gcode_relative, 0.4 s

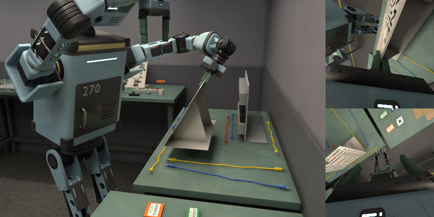R 428 -57 540, 0 0 -100, 0 -100 0, 110. L 400 353 315, -35 -43 -83, 81 30 -50, 3. Base. Camera 1027 -895 577, -54 80 -26, 83 56 -1

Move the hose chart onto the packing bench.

T2 G91 G1 X0.0 Y0.0 Z0.0 A0.0 B0.0 C0.0 S0.0
M100 (base) -6.2 -54.6 -0.6
